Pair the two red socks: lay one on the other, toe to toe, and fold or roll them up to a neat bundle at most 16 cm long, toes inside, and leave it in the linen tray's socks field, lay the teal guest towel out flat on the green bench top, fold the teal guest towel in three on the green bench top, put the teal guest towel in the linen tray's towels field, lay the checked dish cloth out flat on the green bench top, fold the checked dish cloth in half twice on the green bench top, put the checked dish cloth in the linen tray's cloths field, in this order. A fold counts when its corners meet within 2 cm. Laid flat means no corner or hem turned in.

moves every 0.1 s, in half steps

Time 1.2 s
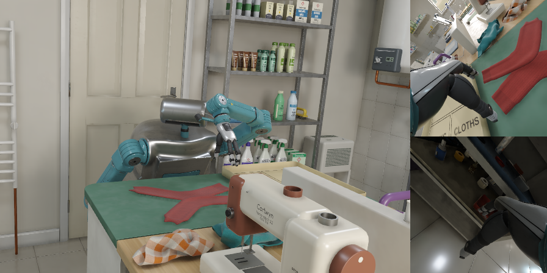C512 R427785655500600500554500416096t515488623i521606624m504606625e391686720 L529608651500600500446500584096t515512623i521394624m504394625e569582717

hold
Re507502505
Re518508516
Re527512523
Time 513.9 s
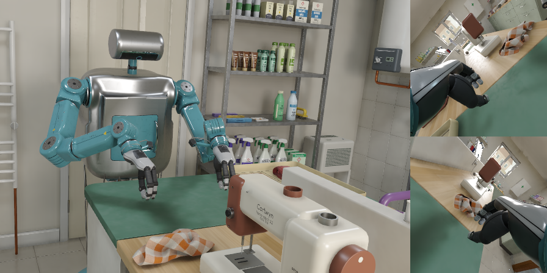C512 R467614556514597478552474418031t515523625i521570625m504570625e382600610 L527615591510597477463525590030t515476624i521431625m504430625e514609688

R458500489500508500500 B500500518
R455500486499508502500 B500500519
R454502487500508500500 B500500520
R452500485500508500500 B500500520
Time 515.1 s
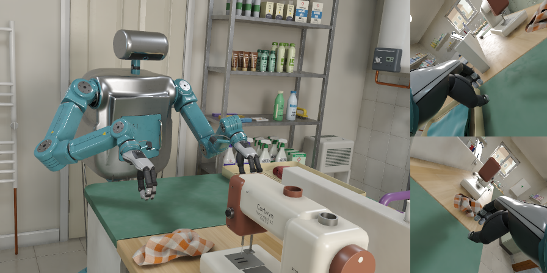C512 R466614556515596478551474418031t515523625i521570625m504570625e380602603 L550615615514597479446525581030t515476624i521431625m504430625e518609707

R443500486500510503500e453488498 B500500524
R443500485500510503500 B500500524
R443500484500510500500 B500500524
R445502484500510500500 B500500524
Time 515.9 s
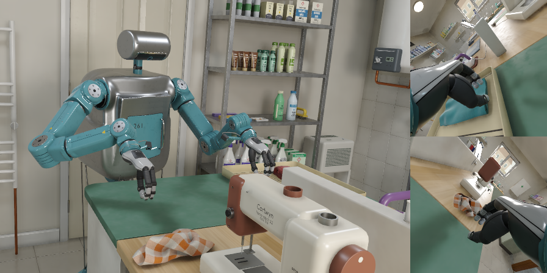C512 R465614556514596478551474418031t515523625i521570625m504570625e377597598 L563615635517597481435525572030t515476624i521431625m504430625e518609721

R452500485500510500500 B500500521
R453500486501508502500 B500500520
R455500487501508502500 B500500519
R456500488500508500500 B500500518
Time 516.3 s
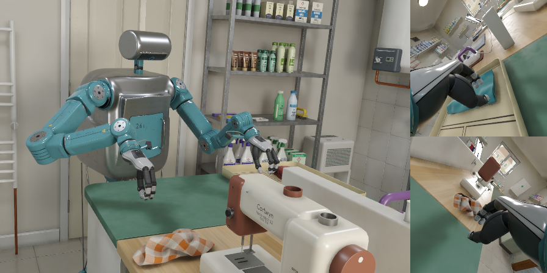C512 R465614556514597478551474418031t515523625i521570625m504570625e376594596 L568615644518597482431525568030t515476624i521431625m504430625e518609728

R460500489500508500500e460474499 B500500517
R463500489500506500500 B500500517
R463500489500506500500 B500500516
R467500490500506500500 B500500514
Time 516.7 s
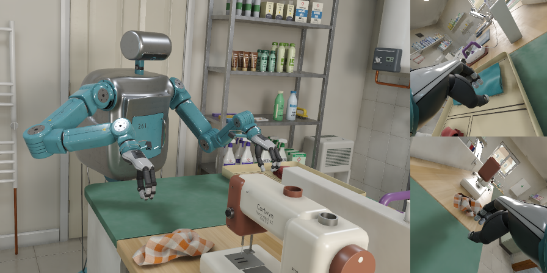C512 R465614556514597478551474418031t515523625i521570625m504570625e374588594 L572615652519597483427525564030t515476624i521431625m504430625e517610733

R471500492500506500500 B500500512
R473500491500506500500 B500500511
R476500491 B500500510
R480500494501504502500 B500500509
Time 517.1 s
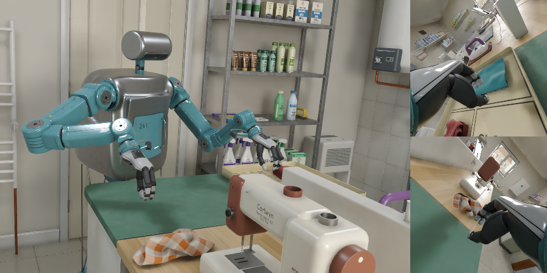C512 R465614556514596478551474418031t515523625i521570625m504570625e373584593 L574615657520597484425525562030t515476624i521431625m504430625e516610736

R484500496 B500500507
R486500496500502500500 B500500506
R489500497 B500500505
hold
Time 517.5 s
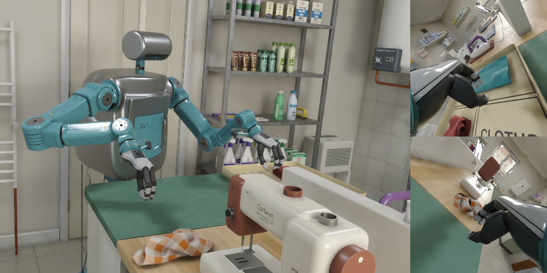C512 R465614556514597478551474418031t515523625i521570625m504570625e373582592 L575615661520597485424525560030t515476624i521431625m504430625e516610738

R497500499500502500500
hold
hold
hold
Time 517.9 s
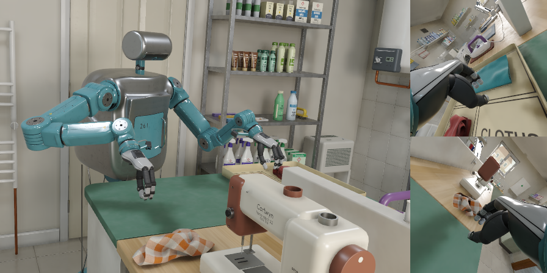C512 R465614556514597478551474418031t515523625i521570625m504570625e373582592 L575615661520597485424525560030t515476624i521431625m504430625e516610738

R531500485504492502500e534526495
R563500473508482507500e571550492
R581500468509476508500
R582502467509472508500
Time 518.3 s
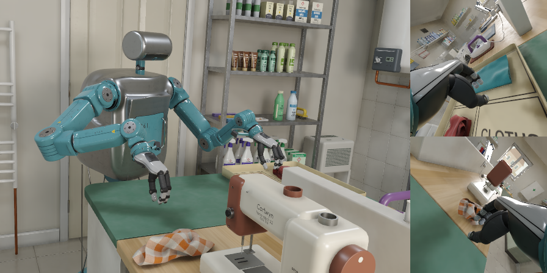C512 R478615551511598486562482424031t515523625i521570625m504570625e385589590 L575615661520597485424525560030t515476624i521431625m504430625e516610738

R579504469510470510500
R569504472510470510500
R559504474509474508500
R551508473506480506500
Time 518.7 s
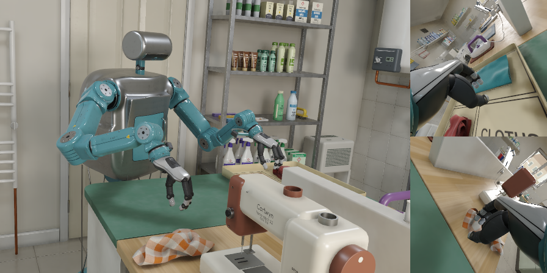C512 R492616545506600495577493437031t515523625i521570625m504570625e403590588 L575615661520597485424525560030t515476624i521431625m504430625e516610738

R546516476503484505500
R541524479503486505500
R535528480504486507500
R527530482504486507500
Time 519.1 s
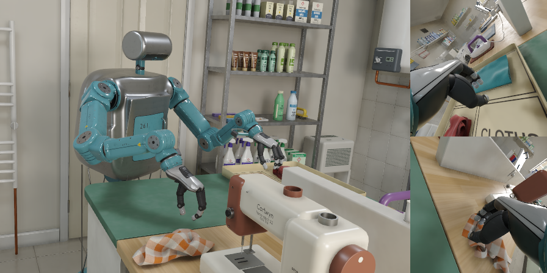C512 R500621540501600499584499446031t515523625i521570625m504570625e417589589 L575615661520597485424525560030t515476624i521431625m504430625e516610738

R519526489502488503500
hold
R501502497500500500500
R499500498
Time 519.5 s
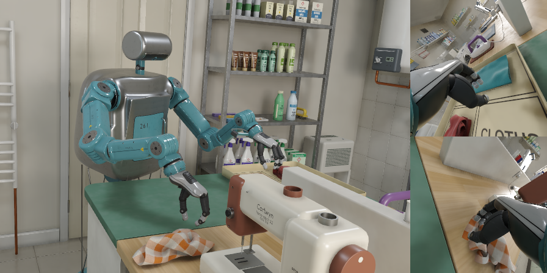C512 R501623539500600500586500449031t515523625i521570625m504570625e421588589 L575615661520597485424525560030t515476624i521431625m504430625e516610738

hold
R502506499
R505518497
R507530496
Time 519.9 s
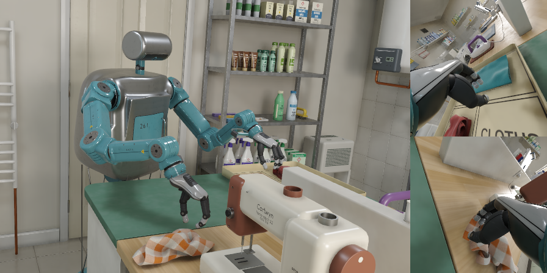C512 R502626539500600500586500449031t515523625i521570625m504570625e422588590 L575615661520597485424525560030t515476624i521431625m504430625e516610738

R506532494
R504530495
R502530496
R502526496
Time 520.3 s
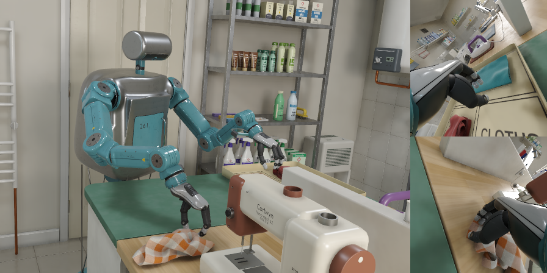C512 R503633538500600500586500449031t515523625i521570625m504570625e424590591 L575615661520597485424525560030t515476624i521431625m504430625e516610738

R501514497
hold
R500500500
hold
hold
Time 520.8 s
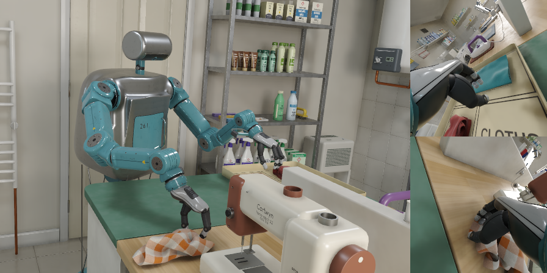C512 R503634537500600500586500449031t515523625i521570625m504570625e424591591 L575615661520597485424525560030t515476624i521431625m504430625e516610738

R500504500
R500506500
R500508500
R500506500
